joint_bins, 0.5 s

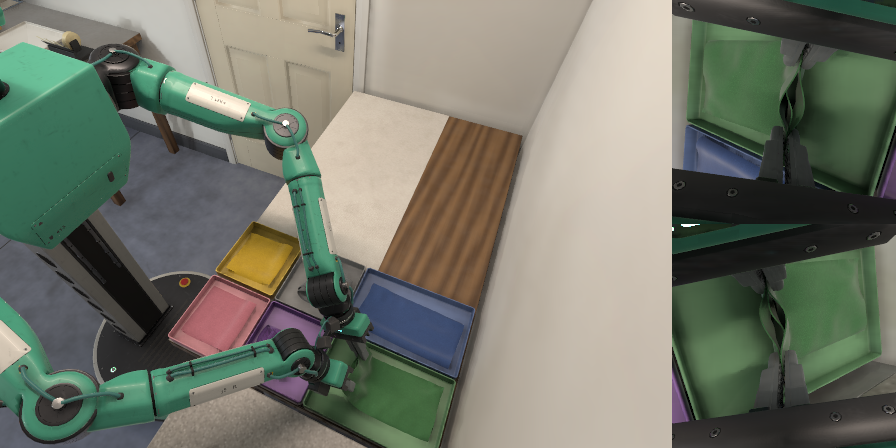R joints 69 13 -92 60 53 -47 -32, 792 -27 73, 51 18 -84, 85 1 52, 3. L joints 78 15 -110 63 61 -39 -23, 791 54 72, 51 -16 -84, -85 -2 -52, 4. Torso joints 722. Base. Camera 884 -277 1013, -27 55 -79, 90 44 0

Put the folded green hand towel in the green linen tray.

118 130 128 130 134 125 126 0 119 129 128 131 133 125 127 0 129 128 128 128
